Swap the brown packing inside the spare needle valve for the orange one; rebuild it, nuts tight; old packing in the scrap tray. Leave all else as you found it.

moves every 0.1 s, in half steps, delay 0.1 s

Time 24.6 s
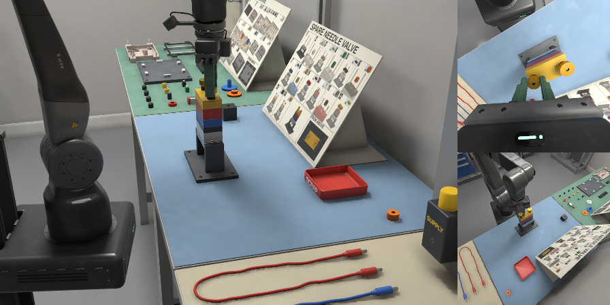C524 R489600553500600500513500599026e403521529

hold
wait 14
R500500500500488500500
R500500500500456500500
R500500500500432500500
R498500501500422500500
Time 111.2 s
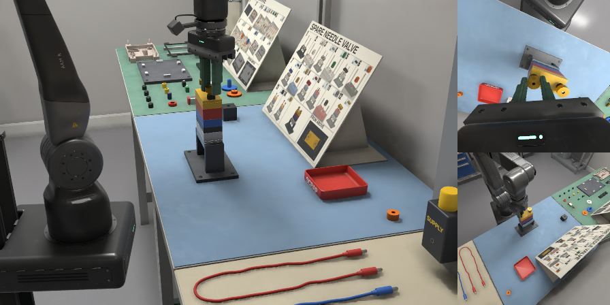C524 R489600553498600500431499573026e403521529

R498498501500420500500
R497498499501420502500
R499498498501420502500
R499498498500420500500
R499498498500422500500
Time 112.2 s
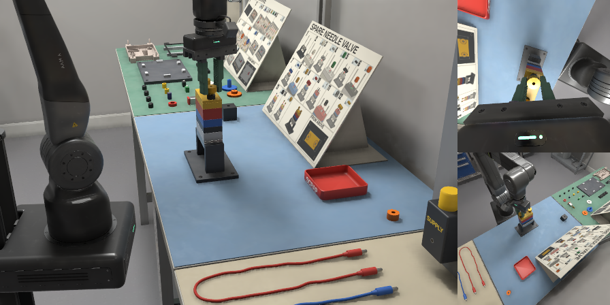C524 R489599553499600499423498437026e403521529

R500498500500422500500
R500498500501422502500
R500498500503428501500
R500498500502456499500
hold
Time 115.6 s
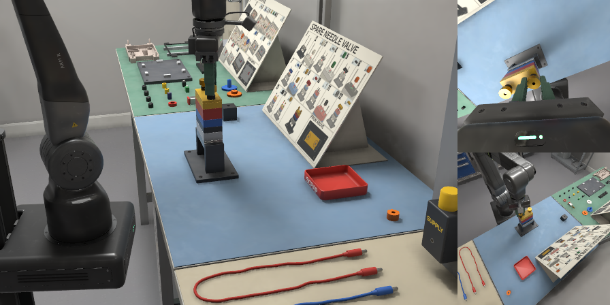C524 R489599553500600499490499400035e403521529

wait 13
R500498500
hold
hold
hold
R500500500500514500500
R500500500500538500500
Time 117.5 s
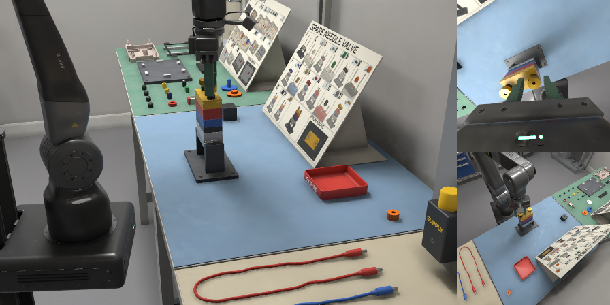C524 R489599553500600499490499400041e403521529

R499500498500556500500
R499500498500562500500
R500500500500562500500
R500500500498562501500
R500500500498562501500
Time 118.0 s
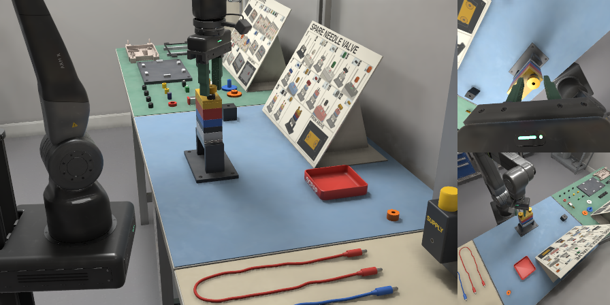C524 R489599552499600499445499416041e403521529

R500500500500560500500
R500500500500560500500
R500498500500562500500
R500498500500562500500
R500500500500562500500
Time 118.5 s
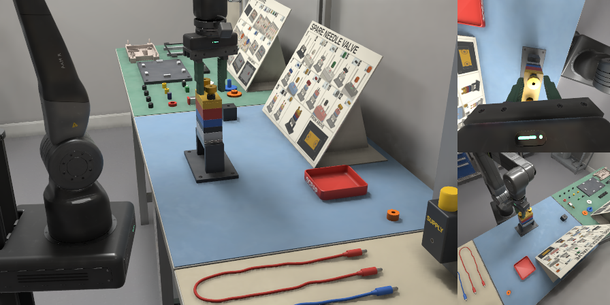C524 R489599552498600499408498460041e403521529

R500500500498562501500
R500500500498560501500
R500500500499560498500
R500500500499562498500
R499500498500562500500
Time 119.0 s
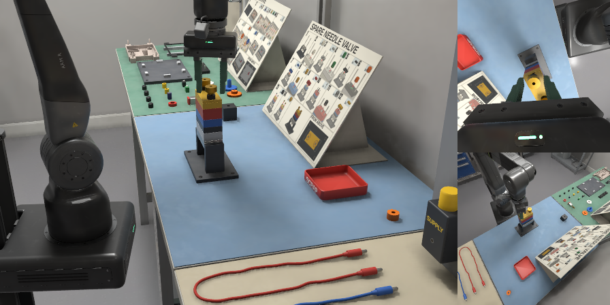C524 R489599552498600499401498517041e403521529

R500500500500562500500
R500500500500562500500
R500498500500560500500
R500498500500560500500
R500500500500562500500
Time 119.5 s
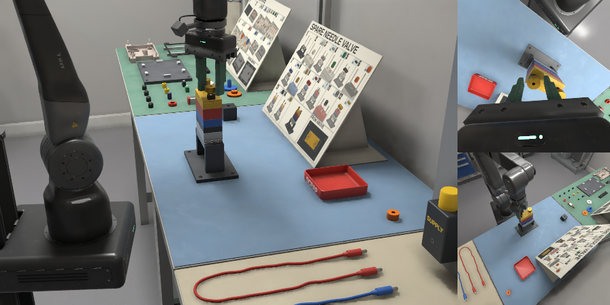C524 R489599552498600500427499568041e403521529

R500500500500562500500
R499500498500562500500
R500500500500562500500
R500500500498560501500
R500500500498560501500
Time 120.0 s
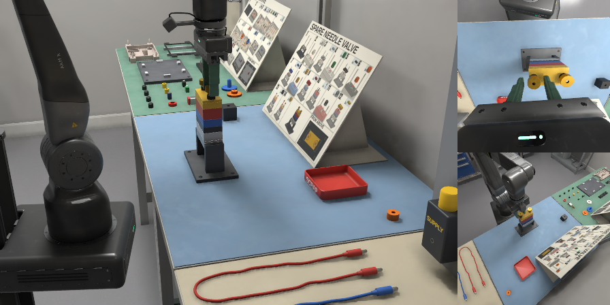C524 R489599553499600501477499597041e403521529

R500500500500548500500
hold
R500500500500506500500
hold
hold
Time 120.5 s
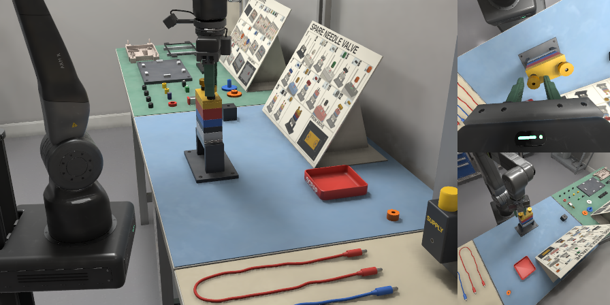C524 R489599553499600501510499600041e403521529

hold
hold
hold
R500500500500500500496
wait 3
R499498498500500500496
hold
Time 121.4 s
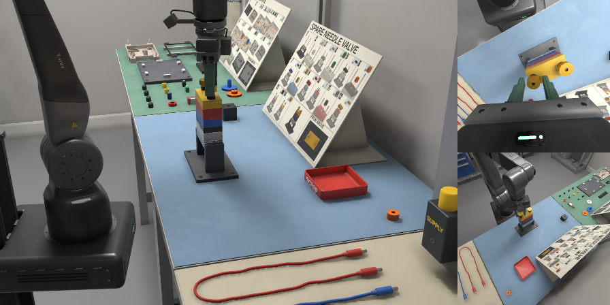C524 R489599553499600501510499600037e403521529

R500500500500500500496
hold
R500500500500500500496
hold
R500500500500500500496
